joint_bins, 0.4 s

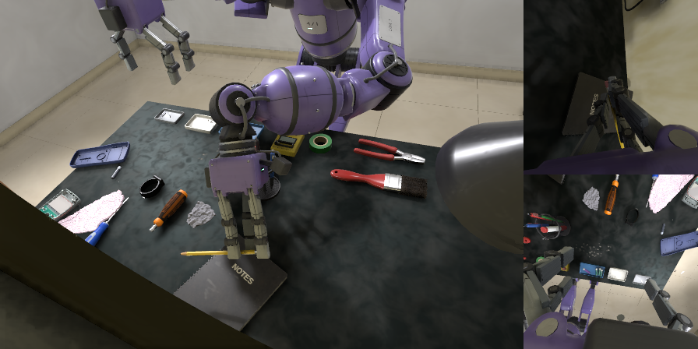R joints 122 67 -54 87 -81 115 -129, 627 -180 288, 0 0 -100, 0 -100 0, 128. L joints 102 38 -45 69 29 -89 -35, 862 127 113, 58 28 -76, 76 15 64, 7. Torso joints 320. Camera 1075 308 592, -58 -35 -73, -40 91 -12

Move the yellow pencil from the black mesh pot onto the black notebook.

128 128 128 128 128 128 128 255 137 101 129 67 122 135 150 14 128
